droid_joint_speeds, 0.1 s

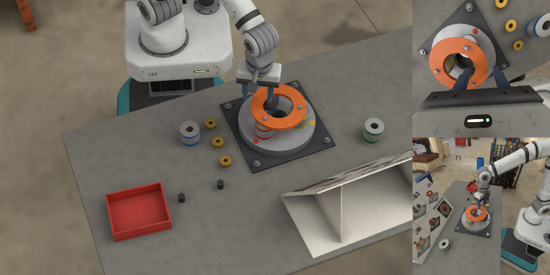R joints -32 13 104 0 62 -134, 460 255 116, 1 0 -100, -23 -97 0, 54. Torso joints 354. Camera 1563 77 1559, -56 2 -83, 7 100 -2

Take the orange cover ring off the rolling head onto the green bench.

[-0.01, 0.06, 0.09, 0.00, -0.15, 0.01, 0.51, 0.000]
